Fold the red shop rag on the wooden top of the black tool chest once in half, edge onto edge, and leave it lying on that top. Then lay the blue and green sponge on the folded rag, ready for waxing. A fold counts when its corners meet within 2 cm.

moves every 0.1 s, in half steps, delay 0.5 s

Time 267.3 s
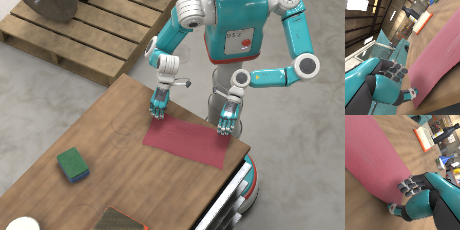C555 R489871513500600500465500406025t510513582i514549583m503549583r492549580l482550572e485866571 L535871496483588456531547583026t510487582i514451583m503451583r491451580l482450572e599844536

R464470473492510499500t500480499i500518500m500520500r500519500l500515496 L514470503510498497500
R450474470490514497500l500510496 L520470504508498497500
R435474467488520497500i500506499r500507499l500506497 L527470506508496497500
R421472464484524497500 L531470508506496500500
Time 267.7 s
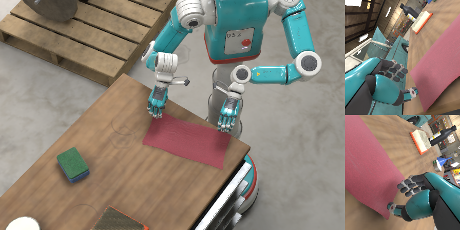C555 R488866510500600500465500406025t510513582i514549583m503549583r492549580l482550572e483865566 L535866496486591462532541585026t510487582i514451583m503451583r491451580l482450572e599840534

R413470461482526495500r500501500 L535468507506494500500
R410470457482528495500 L537466509506494498500
R410470457482528495500 L535466509506494498500
R410470457480528496500 L535466507508496499500e526472504
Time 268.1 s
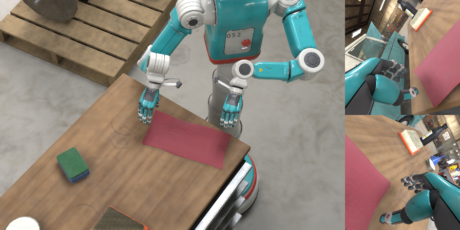C555 R478859502502600494457496410063t510494581i514567583m503569583r492569580l482564570e480861558 L538859497489595470532532589026t510487582i514451583m503451583r491451580l482450572e601835532

R410468457480528496500 L537466507508496499500
R410468457482526495500 L537466509506494498500
R410470457482526495500 L535466509506494498500
R410470457482528495500 L535466507506494500500
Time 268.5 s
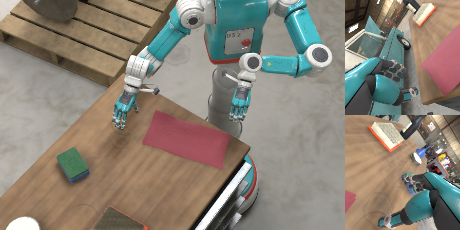C555 R462854494503599483442488419063t510493581i514569582m503570583r492570580l482568568e477857554 L544853498491596473529528591026t510487582i514451583m503451583r491451580l482450572e605832533

R415470458482528495500 L535466507506496500500
R429474467484522497500 L531472508506496500500
R446480476488518499500 L523478506504496500500
R471488490 L512488505
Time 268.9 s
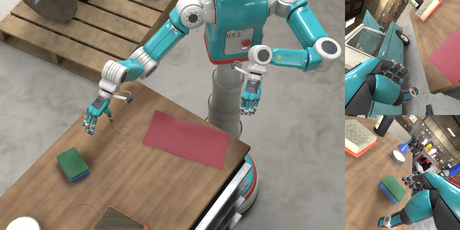C555 R442848484503595470427481434063t510493581i514569582m503570583r492570580l482568568e473849546 L551846499493597478526523594026t510487582i514451583m503451583r491451580l482450572e611826534

hold
hold
hold
hold
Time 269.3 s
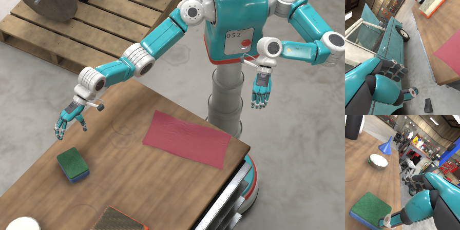C555 R422842473499590457415477453063t510493581i514569582m503570583r492570580l482568568e471830536 L558839500494598482522518596026t510487582i514451583m503451583r491451580l482450572e615822536

hold
R507498508 L502500502
L502500500
R507498508
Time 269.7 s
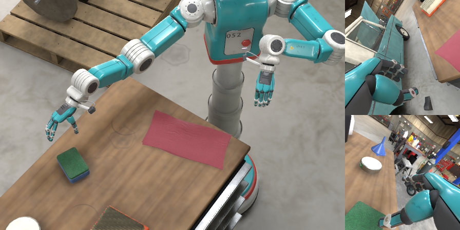C555 R420841472498590455414476456063t510493581i514569582m503570583r492570580l482568568e471828535 L559838500495598483522518596026t510487582i514451583m503451583r491451580l482450572e616822536

hold
L502498504
hold
R504506506e502504496 L502506504e494514496
R504520504e502518496 L502520504e490542495
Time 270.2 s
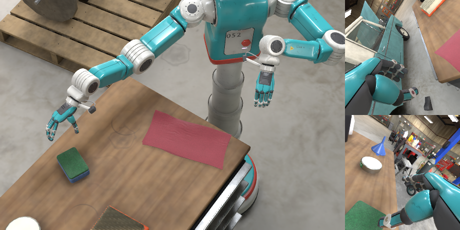C555 R420841472498590456414476456063t510493581i514569582m503570583r492570580l482568568e471829535 L559838500495598483522518596026t510487582i514451583m503451583r491451580l482450572e616822536

R504536504e502536496 L502538502e487568493
R504548506e502548496 L502550502e485578493
R504552506e504550496 L502552502e486578495
R504546506e504544496 L502546504e488568497
R504536506e502538496 L500538506500500500500e490556495
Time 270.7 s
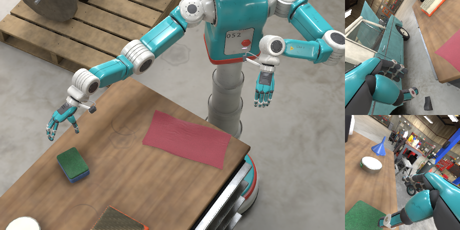C555 R420842473498590455414476456063t510493581i514569582m503570583r492570580l482568568e471831535 L559840500495598483522518596026t510487582i514451583m503451583r491451580l482450572e615825536

R504534506e502538496 L502536504e488554495
R504534506e502538494 L502536504e485556493
R504524506e502532494 L502526504e483552491
Le485532493
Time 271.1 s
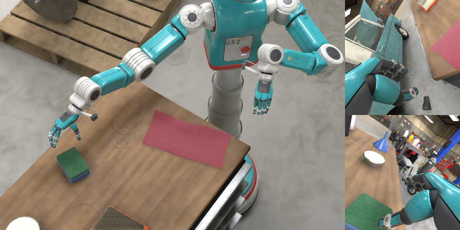C555 R420851472498590456414476456063t510493581i514569582m503570583r492570580l482568568e471839535 L559849499495598483522518596026t510487582i514451583m503451583r491451580l482450572e613838536

hold
hold
hold
hold
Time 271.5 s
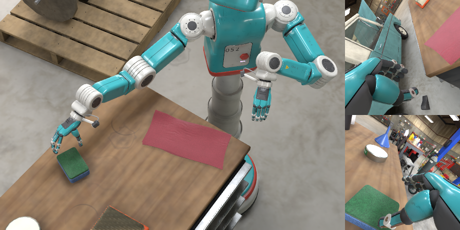C555 R420860473498590456414476456063t510493581i514569582m503570583r492570580l482568568e471848535 L559857500495598483522518596026t510487582i514451583m503451583r491451580l482450572e611850535

hold
Rt500497499i500504498m500502499r500501500
Rt500491496i500511494m500508496r500505498l500502499
Rt499487493i500516490m500513492r500511494l499505496
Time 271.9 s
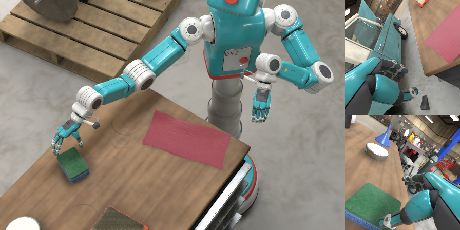C555 R420860473498590456414476456063t510493581i514569582m503570583r492570580l482568568e471851535 L559858500495598483522518596026t510487582i514451583m503451583r491451580l482450572e610854534

Rt500486490i500515489m500515490r500513492l499511491
Ri500511491m500511491r500512491l498512489
Rt501495495i500506494m500506495r500508493l499509491
Ri500503496
Ri500502497l499503496
